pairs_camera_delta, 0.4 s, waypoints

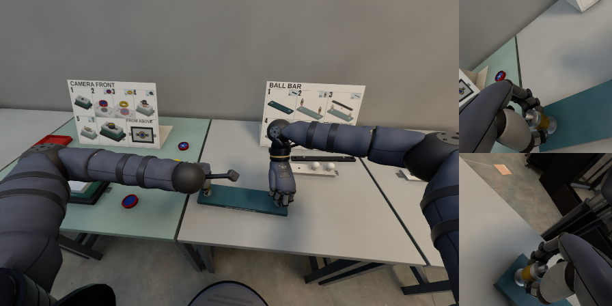R 174 146 551, 0 71 71, 9 70 -70, 19, tips 15 29 124, 24 64 126, 6 64 125, -10 40 65, -21 39 59. L -83 117 579, 0 70 71, 6 71 -70, 23, tips 15 -25 124, 24 -64 126, 6 -63 126, -10 -40 66, -22 -39 59. Camera 558, 0 -70 -71

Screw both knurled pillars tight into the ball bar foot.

R: position x=+0 y=+0 z=+1 rotation rx=+0.2 ry=+7.4 rz=+7.5 grip=-16 thumb thumb_x=+3 thumb_y=+27 thumb_z=-10 index index_x=-3 index_y=-16 index_z=-5 middle middle_x=-1 middle_y=-13 middle_z=-5 ring ring_x=+0 ring_y=+0 ring_z=-4 little little_x=+1 little_y=+1 little_z=-4 | L: position x=+0 y=+0 z=+0 rotation rx=-0.1 ry=+7.4 rz=+7.5 grip=-19 thumb thumb_x=+3 thumb_y=-29 thumb_z=-10 index index_x=-2 index_y=+16 index_z=-5 middle middle_x=-1 middle_y=+12 middle_z=-7 ring ring_x=+0 ring_y=+0 ring_z=-3 little little_x=+1 little_y=+0 little_z=-3
